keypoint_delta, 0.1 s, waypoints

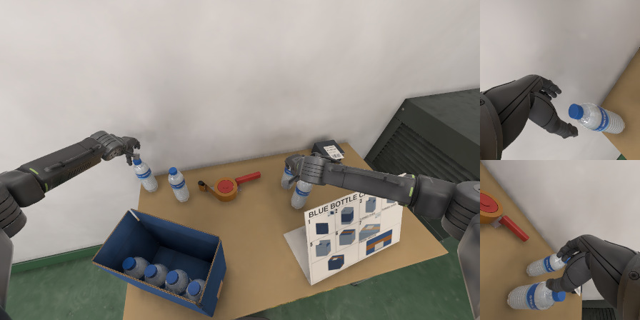R 193 550 446, 19 97 18, -26 -12 96, 45, tips 12 11 104, 18 68 105, 4 68 105, -10 68 102, -24 71 92. L -423 550 539, -22 97 13, -2 13 -99, 68, tips 13 1 105, 17 -80 106, 3 -80 105, -10 -80 102, -23 -78 91. Base. Head 1 47. Camera 793, 0 73 68, 100 0 0

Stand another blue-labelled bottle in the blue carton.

R521501552510502486479497524t500488500i500511500m500512500r500511500l501508498 L499500501500500499501500499t500500500i500500500m500500500r500500500l500496498 B500500500 E499500
